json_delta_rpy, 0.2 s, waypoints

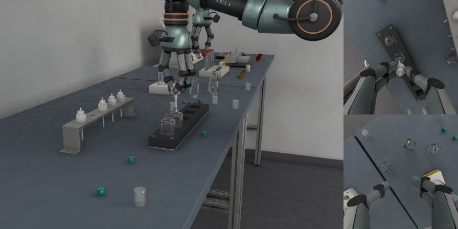R 557 -331 1013, 0 0 -100, 31 95 0, 45, tips 0 -32 145, 12 30 146, -12 30 147. L 408 215 978, 0 0 -100, 92 -39 0, 13, tips 0 16 145, 12 -14 146, -12 -14 146. Base. Camera 20 1018 1164, 43 -86 -28, -90 -44 0

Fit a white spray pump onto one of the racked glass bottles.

{"right": {"position": {"x": -0.1, "y": 0.0, "z": 0.0}, "grip": 0.36, "thumb": {"thumb_x": 0.0, "thumb_y": -0.2, "thumb_z": -0.1}, "index": {"index_x": 0.0, "index_y": -0.7, "index_z": -0.1}, "middle": {"middle_x": 0.0, "middle_y": 0.1, "middle_z": -0.1}}, "left": {"position": {"x": -0.4, "y": 0.1, "z": -5.7}, "grip": 0.00, "thumb": {"thumb_x": 0.0, "thumb_y": -12.9, "thumb_z": -5.2}, "index": {"index_x": 0.0, "index_y": 9.3, "index_z": -3.1}, "middle": {"middle_x": 0.0, "middle_y": 9.2, "middle_z": -3.2}}}
